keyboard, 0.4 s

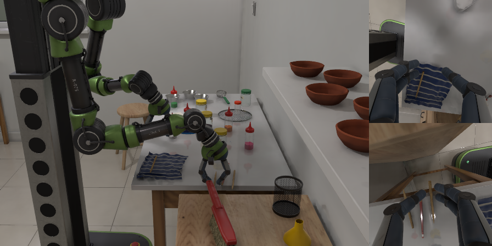R 96 693 1186, 0 100 0, -99 0 14, 16, tips 0 -17 145, 12 16 147, -12 16 147. L -109 641 1489, 0 100 0, 100 0 9, 44, tips 0 31 145, 12 -30 146, -12 -30 146. Base. Camera 728, 0 37 93, 100 1 0

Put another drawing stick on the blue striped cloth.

R> f9 w1 x5 thumb 0 0 1 index 0 1 1 middle 0 0 1
